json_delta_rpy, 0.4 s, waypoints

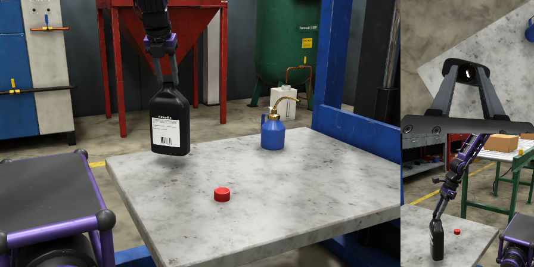R 567 326 248, 26 35 -90, 80 -60 0, 33. Camera 223 -686 432, 38 87 -31, 92 -40 -1

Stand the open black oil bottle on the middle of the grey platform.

{"arm": {"position": {"x": 113.0, "y": -111.3, "z": 1.8}, "rotation": {"roll": 0.8, "pitch": -0.3, "yaw": -14.2}, "grip": 0.00}}
